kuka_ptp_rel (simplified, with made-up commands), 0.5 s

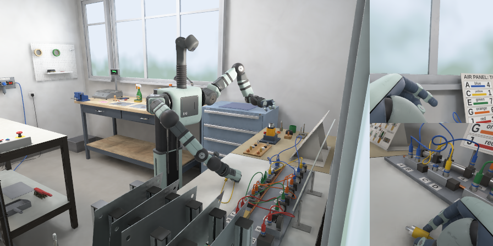R joints 90 24 39 70 -13 -28 -41, 541 -50 19, -38 49 -79, 79 62 1, 3, tips 14 29 105, 13 52 106, 5 37 54, -8 36 48. L joints 166 47 -56 118 -76 -1 -23, 447 382 319, 55 -72 -41, -81 -37 -45, 16, tips 13 -19 104, 13 -59 105, 6 -37 62, -8 -34 55. Torso joints 789. Base. Camera 1305 -1018 632, -74 62 -25, 64 77 -1

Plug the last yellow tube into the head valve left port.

R: PTP_REL {A1 1.78, A2 0.61, A3 -0.29, A4 1.98, A5 0.45, A6 0.41, A7 0.31}
R: GRIP(0.0)
L: PTP_REL {A1 0.02, A2 0.00, A3 -0.06, A4 0.03, A5 -0.04, A6 -0.02, A7 -0.03}
L: GRIP(16.9)
